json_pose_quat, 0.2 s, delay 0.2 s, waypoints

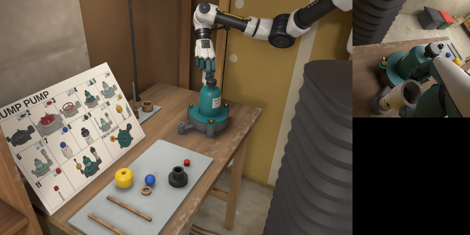R 391 -425 964, 0 0 -100, -16 99 0, 39, tips 14 19 124, 25 73 125, 6 72 125, -10 40 59, -21 39 53. Base. Camera 441 643 1410, 6 -85 -52, -100 -7 0
{"arm": {"position": [0.391, -0.425, 0.964], "rotation": [0.000, -0.079, 0.997, 0.000], "gripper": 0.039, "thumb": [0.014, 0.019, 0.124], "index": [0.025, 0.073, 0.125], "middle": [0.006, 0.072, 0.125], "ring": [-0.010, 0.040, 0.059], "little": [-0.021, 0.039, 0.053]}, "base": [0.000, 0.000, 0.000]}

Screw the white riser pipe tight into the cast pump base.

{"arm": {"position": [0.390, -0.425, 0.964], "rotation": [0.000, 0.006, 1.000, 0.000], "gripper": 0.024, "thumb": [0.019, 0.055, 0.112], "index": [0.022, 0.055, 0.120], "middle": [0.006, 0.057, 0.120], "ring": [-0.010, 0.041, 0.057], "little": [-0.021, 0.040, 0.052]}}
